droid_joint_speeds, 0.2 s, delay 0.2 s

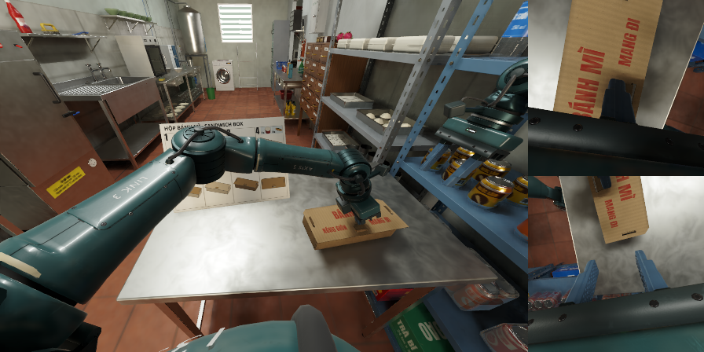R joints 100 46 -85 62 -74 105 -90, 540 -319 1044, -10 24 -97, 93 37 0, 53. L joints 92 -4 -101 72 -88 55 10, 486 -176 901, 16 -40 -90, -92 -39 1, 0. Torso joints 355. Base. Camera 113 19 1297, 78 17 -60, 21 -98 0

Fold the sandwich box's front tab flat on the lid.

[0.01, 0.01, 0.00, 0.03, 0.00, 0.00, 0.02, 0.52, 0.19, 0.09, 0.12, 0.16, 0.10, 0.16, 0.05, 0.82, 0.001, 0.000, 0.000, 0.00]
